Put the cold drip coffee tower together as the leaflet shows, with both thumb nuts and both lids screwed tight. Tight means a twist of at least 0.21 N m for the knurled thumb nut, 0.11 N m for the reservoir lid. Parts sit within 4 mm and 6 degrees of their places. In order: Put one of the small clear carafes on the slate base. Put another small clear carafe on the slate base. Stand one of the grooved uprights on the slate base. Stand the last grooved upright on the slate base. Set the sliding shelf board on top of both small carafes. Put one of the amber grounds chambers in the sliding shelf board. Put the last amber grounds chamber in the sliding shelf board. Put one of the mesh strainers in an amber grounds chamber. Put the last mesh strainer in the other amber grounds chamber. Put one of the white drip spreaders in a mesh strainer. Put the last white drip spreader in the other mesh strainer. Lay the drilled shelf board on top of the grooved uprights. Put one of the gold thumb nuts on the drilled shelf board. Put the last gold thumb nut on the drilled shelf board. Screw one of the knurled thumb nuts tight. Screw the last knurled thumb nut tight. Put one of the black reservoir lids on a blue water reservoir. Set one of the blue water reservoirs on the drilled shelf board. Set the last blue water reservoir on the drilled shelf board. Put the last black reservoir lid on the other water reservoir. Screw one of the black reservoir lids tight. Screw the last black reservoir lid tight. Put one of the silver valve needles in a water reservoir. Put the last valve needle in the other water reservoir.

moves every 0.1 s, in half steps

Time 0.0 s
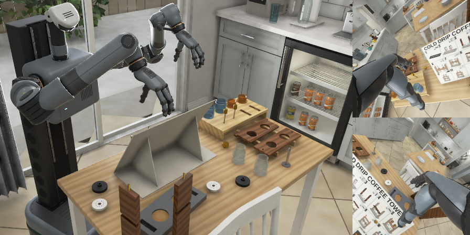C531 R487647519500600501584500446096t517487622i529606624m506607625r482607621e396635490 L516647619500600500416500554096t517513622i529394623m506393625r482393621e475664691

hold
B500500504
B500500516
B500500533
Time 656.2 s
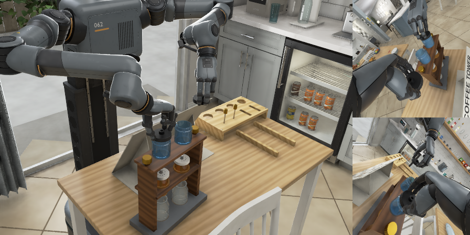C531 R492643473514599507567485573042t516516624i526572625m506576625r486543556e389590478 L525639521500600501495499600052t517489624i527421625m506421624r487458557e551589632

R500504500i501496499m499487496
R500504500i501496499m499487496
R501506502i501496499m499487496
R501504502i501496499m499488496
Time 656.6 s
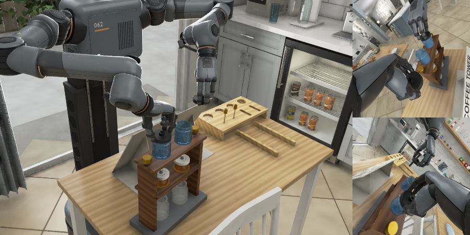C531 R492644472514599507567486573042t516516624i526572624m506576625r486543556e389590478 L525639521500600501495499600052t517489624i527421625m506421624r487458557e551589632

R500504500i501495499m499488496
R500500500i501495499m499487496
Ri501495499m499487496
Ri501495499m499488496
Ri501496499m499488496
Ri501495499m499488496
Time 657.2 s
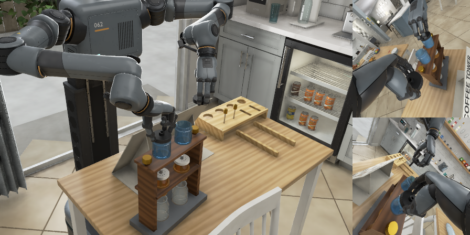C531 R492644473514599507567486573042t516516624i526572625m506576625r486543556e389590478 L525639521500600501495499600052t517489624i527421625m506421624r487458557e551590632

Ri501495500m499487496
Rt500508499i501498500m499494498
Rt500501500i500500499m500500499
Rt500499500i500501500m500501500
Rt500498500i500502500m500502500
Rt500498500i500503500m500503500
Rt500497500i500503500m500503500
Rt501492500i501510500m500508500r500498504
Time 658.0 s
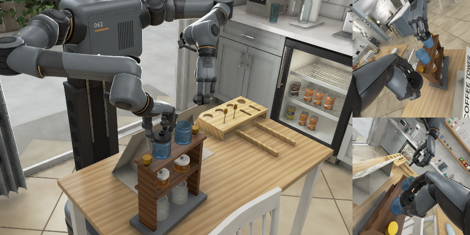C531 R492644473514599507567486573048t516513624i526575624m506580625r486543556e389590478 L525639521500600501495499600052t517489624i527421625m506421624r487458557e551589632

Rt501488500i501515501m500512500r500497506
Ri501514500m500511500r500498507
Rr500500506
Rr500500504
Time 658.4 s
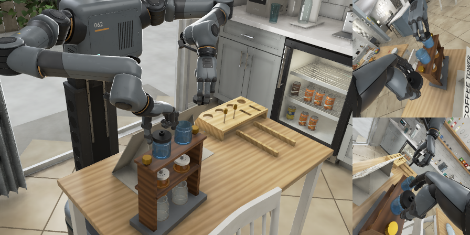C531 R492644473514599507567485573073t517501624i528591625m506592625r487540564e389590478 L525639521500600501495499600052t517489624i527421625m506421624r487458557e551589632

hold
R500494500498502501500i500501500r500500501
R500488500497502503500r500500501
R500476500498502507500
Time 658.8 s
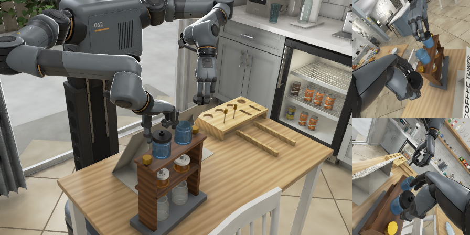C531 R492643472513599506568487573075t517501624i528592624m506592625r487540566e389589478 L525639521500600501495499600052t517489624i527421625m506421624r487458557e551589632

R500466500497504510500
R490464495496508512500 L499500498500498500500
R471472489496514512500 L498500494500496500500
R452484483497518510500 L495498491500490500500
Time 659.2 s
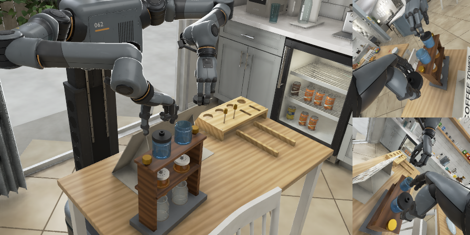C531 R489637471505600503573494568075t517501624i528592625m506592625r487540567e387585478 L525639521500600501493499600052t517489624i527421625m506421624r487458557e552590631

R441496478498520505500 L493496486500486500500
R440502479499520503500 L491496480500480500500
R443506478499522503500 L489498474499474498500
R448506478499520504500e452480519 L489498470499472498500
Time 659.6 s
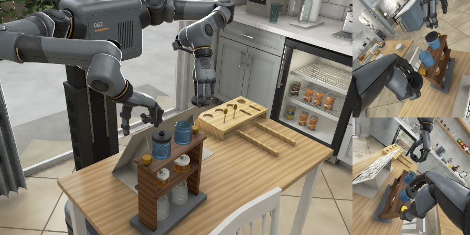C531 R476637466502600501583498556075t517501624i528592625m506592625r487540567e375582482 L523639517500600501479499598052t517489624i527421625m506421624r487458557e552592625

R452504483501518504500 L487496470500470500500
R459502485501516502500 L487496470500470500500
R464504487499512503500 L487496469500470500500
R473502490499508503500 L487498469500470500500
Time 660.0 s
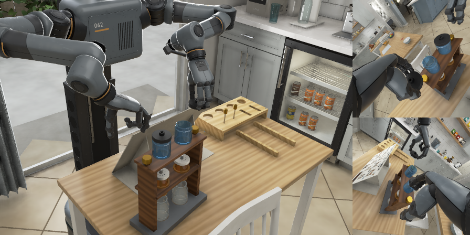C531 R467637463500600500589500546075t517501624i528592625m506592625r487540567e367579485 L521638510499600501457499590051t517489624i527421625m506421624r487458557e552595614

R481500494501506502500 L489498470499470498500
R489500498500504500500 L489498470499468498500
R496500499500502500500 L487496469500468500500e486496441
L486498471500470500500
